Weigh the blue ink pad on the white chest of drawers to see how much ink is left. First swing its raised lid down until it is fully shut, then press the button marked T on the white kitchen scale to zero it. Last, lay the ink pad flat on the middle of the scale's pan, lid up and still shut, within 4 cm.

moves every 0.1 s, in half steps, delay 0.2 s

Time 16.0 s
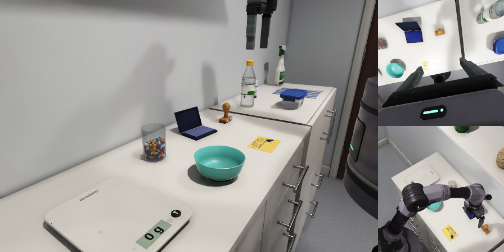C520 R553511460500600500556500583110e600410404

hold
R496502498500498500500
R490502498500494500500
R480506496500488500500
R472510492500484500500
R461514491500478500500
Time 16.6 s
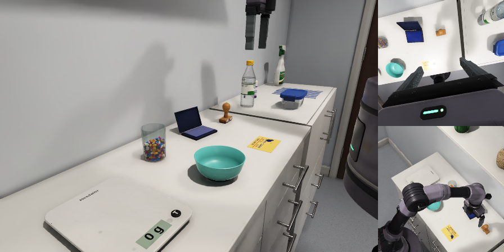C520 R551511459500600500552500586110e598411404

R453516490500472500500
R447520490500468500500
R446524488500466503500
R443526488500466503500
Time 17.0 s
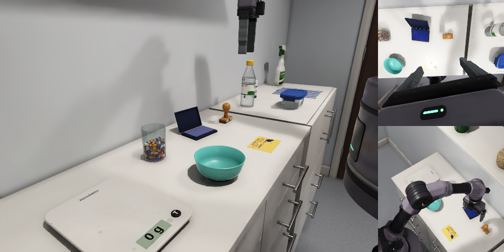C520 R543514457501600500537500593110e594413405

R444526490501466502500
R444530490501464502500
R444532490500464503500
R445532491500466503500
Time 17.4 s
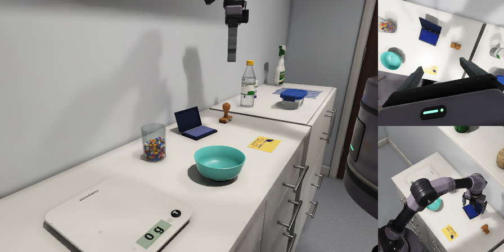C520 R530520455501600500511500599110e586419407

R447532493501464502500
R448534494501464502500
R449536496498466501500
R451540495500466503500
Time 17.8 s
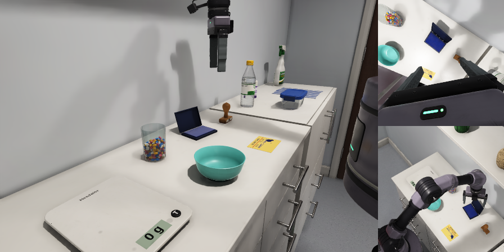C520 R517528453501600500480500598110e575428409

R452546493501464502500
R455548494501464502500
R458550497500464503500
R462552498500466503500
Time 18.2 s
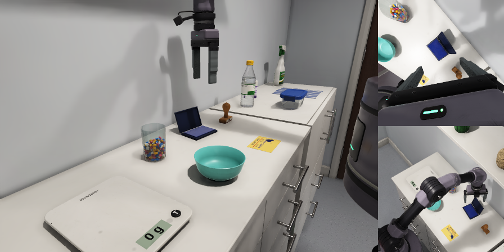C520 R508536451501600500458501591110e569435410

R467554499501468502500
R476550499501472502500
R486542502500476503500
R494532502500482503500
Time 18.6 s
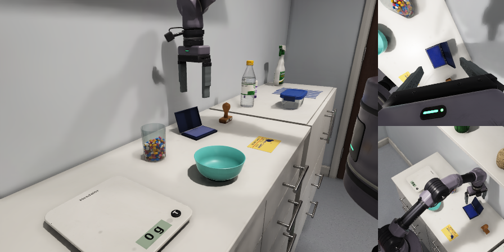C520 R501548450502600500436501577110e562446412

R498522501501488502500
R499512498501494502500
hold
hold
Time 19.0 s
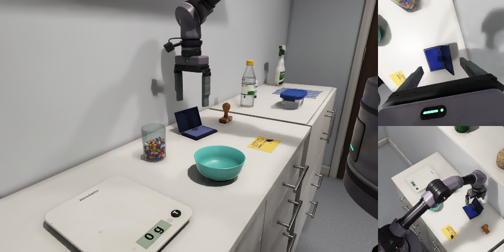C520 R499554451501600500427501569110e560451412

hold
R501500502
R504508505
R508516506
R507524505
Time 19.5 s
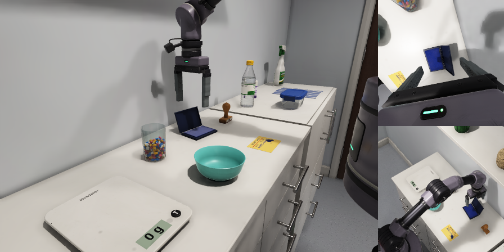C520 R499554451500600500427500569110e560451413

R504530499
R505532496
R505532496
R505524496
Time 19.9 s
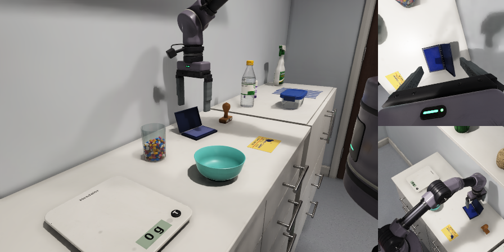C520 R501560451500600500427500569110e560454414

R506518495
R506510495
R505504493
hold
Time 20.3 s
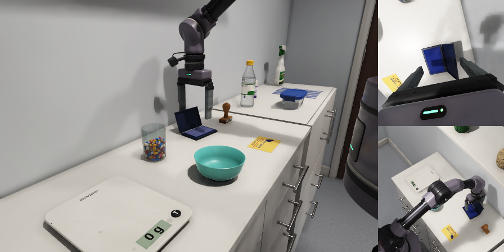C520 R502565450500600500427500569110e559455414

R502500499
hold
hold
R505500496
R508498491
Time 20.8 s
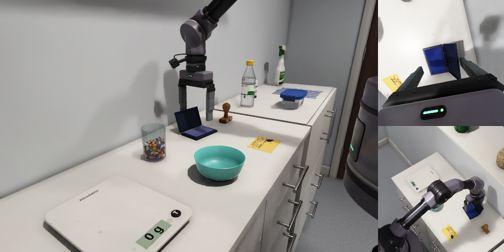C520 R503565450500600500427500569110e559454414

R511494488
R512494490
R514494488
R514494486
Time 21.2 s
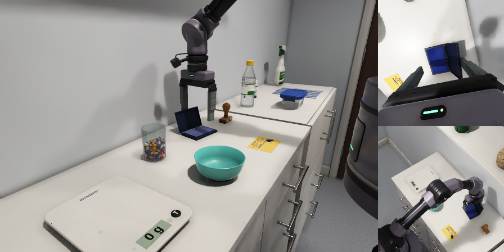C520 R504565448500600500427500569110e560451413

R515494484
R515494487
R514498488
R512498490
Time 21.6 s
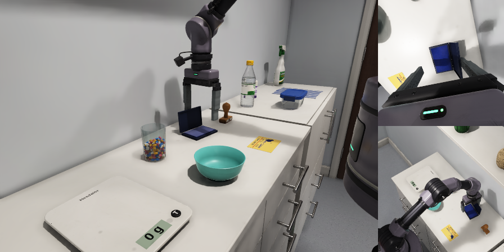C520 R507564445500600500427500568110e561447411

R511500488
R511502488
R512502490
R514502488
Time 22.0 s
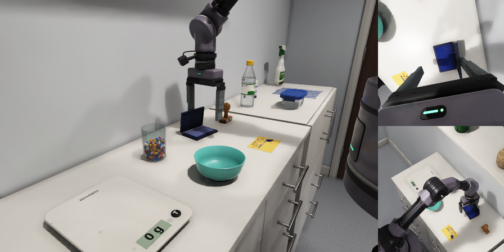C520 R510563442500600500427500569110e563444410

R512504487
R511506488
R509508489
R509506492
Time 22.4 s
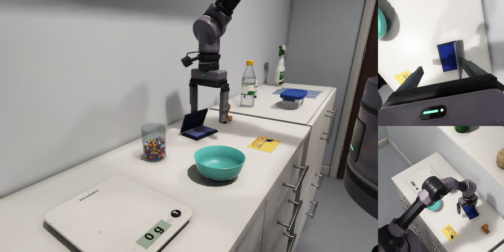C520 R513564440500600500427500569110e563442409

R506504495
hold
R500500500
hold
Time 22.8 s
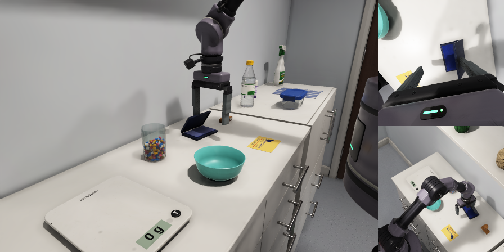C520 R515565438500600500427500569110e564441409

R500500500
R502504496
R503506495
R504506492
R504506492
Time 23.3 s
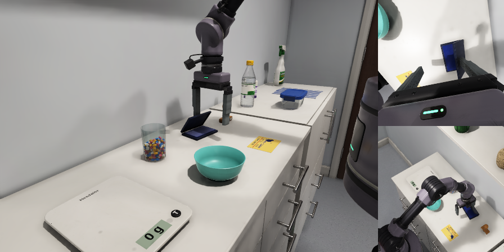C520 R515566438500600500427500569110e563441409

R505508493
R506508495
R506508495
R506508495
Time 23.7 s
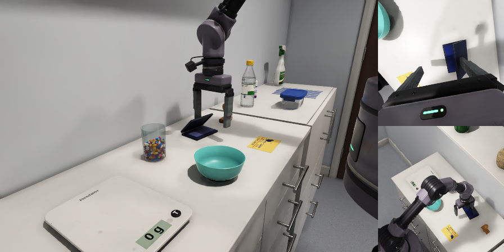C520 R516567436500600500427500569110e563441408

R505508493
R505508493
R506508495
R506510495
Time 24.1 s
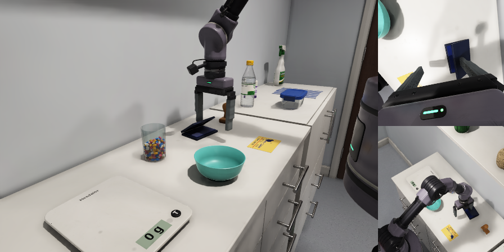C520 R517569435500600500427500569110e563442408

R505510496
R503510497
R503510497
R503510497
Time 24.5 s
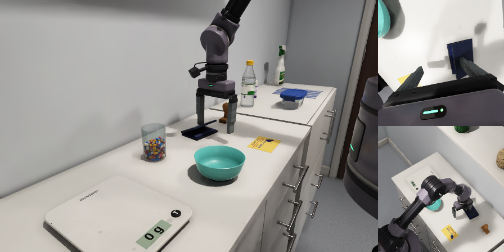C520 R518571434500600500427500569110e563442408

R503510497
R503512497
R503510497
R503508500
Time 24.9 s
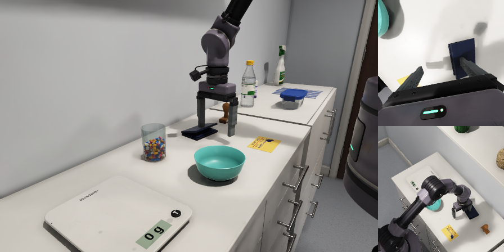C520 R519573434500600500427500569110e562443408

R500506500
R500506500
R499504498
R500504500
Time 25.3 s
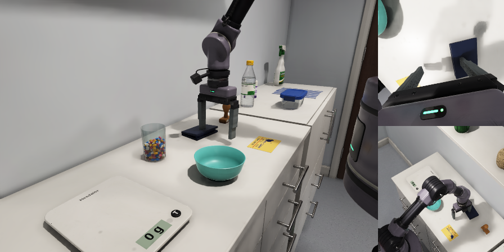C520 R519575433500600500427500569110e562444409

R500504500
R502504499
R502504499
R500504500
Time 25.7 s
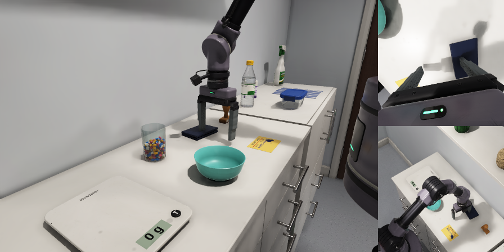C520 R519576433500600500427500569110e561445409

R500504500
R500504500
R500506500
hold
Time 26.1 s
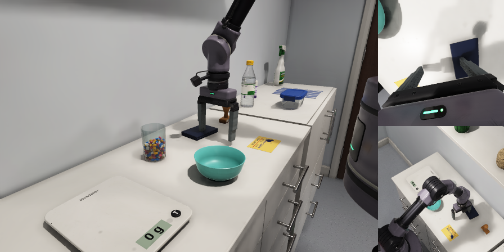C520 R519576433500600500427500569110e561445409

R500500500
hold
hold
hold
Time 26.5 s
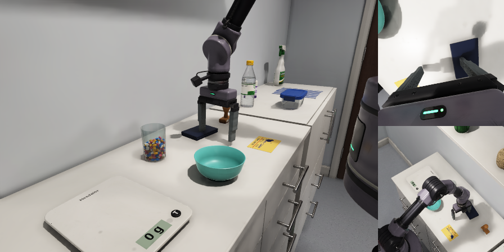C520 R519577433500600500427499569110e561445409

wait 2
R502494499
R502484499
R499468496
R498456491500498500484
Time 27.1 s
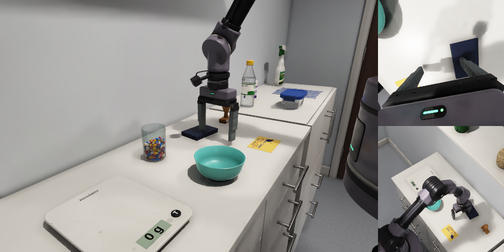C520 R519576433500600500427500569110e562444408

R497446479
R494440465499500498467
R490440454
R486446444499500498476
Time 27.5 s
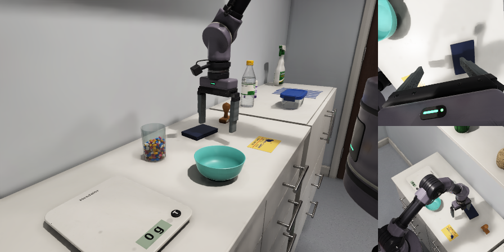C520 R519565430500600500427500568095e565435404

R484456435
R483464428499500498483
R482472423
R481478422500500500484
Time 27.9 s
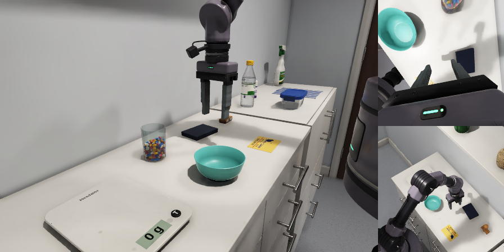C520 R516554417500600500427500568050e567428394

R480484420
R478488419497500500484
R480492417
R480496417497500500489
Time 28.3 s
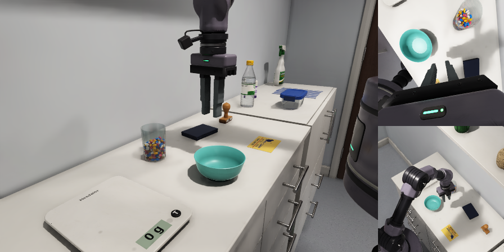C520 R512550402500600501427499568028e567425387

R480502417
R480508417
R481510419
R480512420
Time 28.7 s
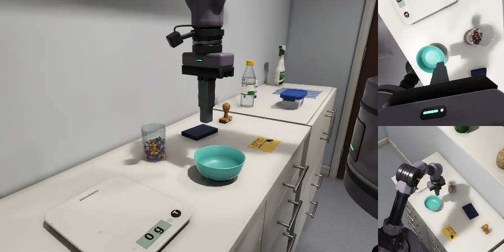C520 R508549384501600501427500568000e565426377

R477512420
R475514421
R474516423
R475520424
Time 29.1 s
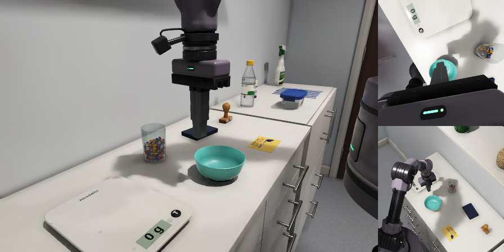C520 R504551367501600500427500568000e562429368

R475524427
R477526433
R479524444
R484520456
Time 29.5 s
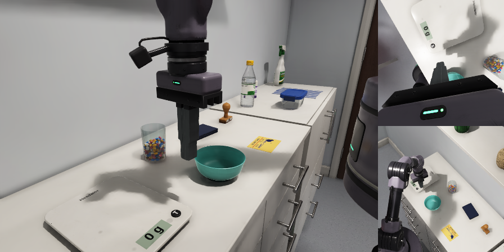C520 R498556348501600500427501568000e557437357

R488516468
R492510481
R495504491
hold
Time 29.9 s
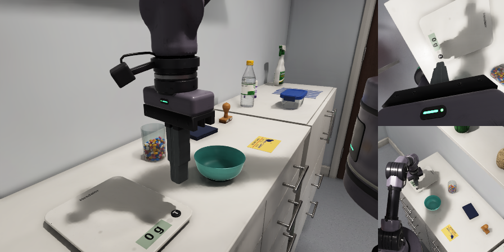C520 R495560339501600500427501568000e555442353

hold
hold
R497506500
R497514500
R497526500
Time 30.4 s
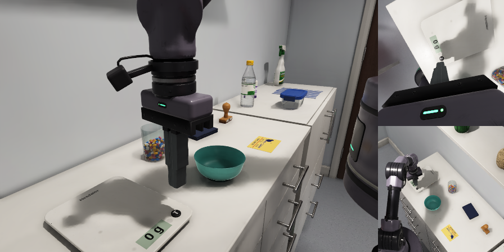C520 R495560339500600500427501568000e555442353

R496534501
R494536500
R497536500501502502500
R500528500
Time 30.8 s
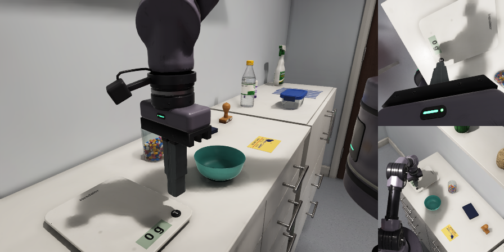C520 R494566339501600500427501568000e552447353

R500518500
R500508500
hold
hold
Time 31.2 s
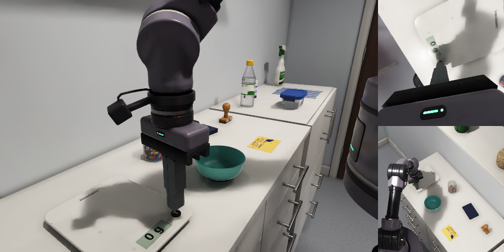C520 R493571339500600500427500569000e551450352

hold
R500504500
R502508499497500500500
R500510497
R500508500
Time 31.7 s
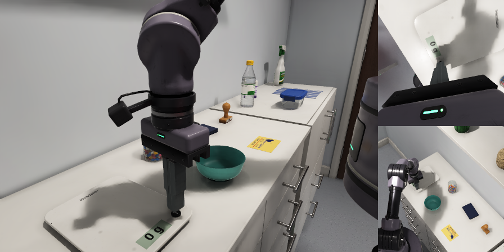C520 R494572338500600500427500569000e551450352

R500506500
hold
R500502500
R500502500
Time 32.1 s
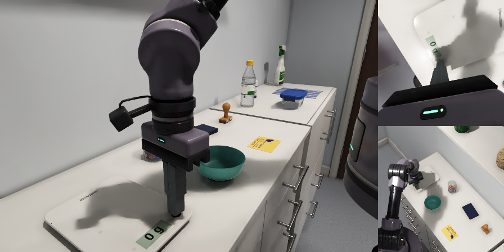C520 R494574338500600499427501569000e550451352

R500504500
R500504500
R500504500
R500504500
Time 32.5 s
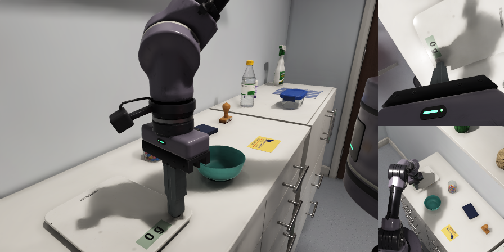C520 R494575338500600499427501569000e550452352

hold
R500504500
R498506501
hold
